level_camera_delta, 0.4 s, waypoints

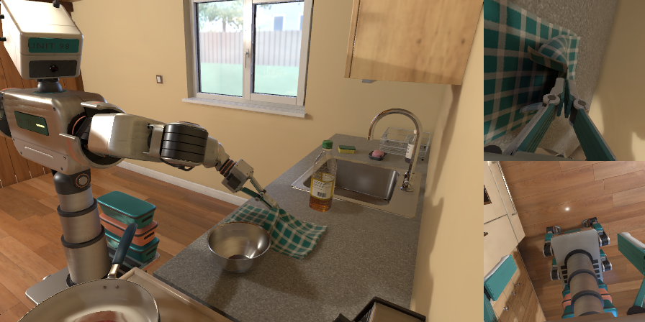R -844 356 710, 0 100 0, -84 0 54, 144. L 106 494 897, 78 58 -26, 50 -81 -31, 2. Camera 1499, 0 35 94, 100 -1 0

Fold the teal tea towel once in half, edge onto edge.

R500500500500500500501 L431515543503502506499
